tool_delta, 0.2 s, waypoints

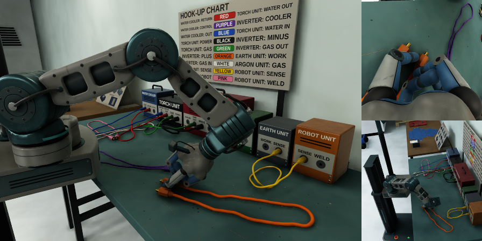R -37 369 624, -63 72 30, 43 0 90, 26, tips 0 -22 158, -12 0 129, 0 23 158, 23 0 97. Base. Camera 391, -1 28 96, 100 2 0

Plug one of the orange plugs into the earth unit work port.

R497500503500498500500t500500499i500500500r500500502 B500500500
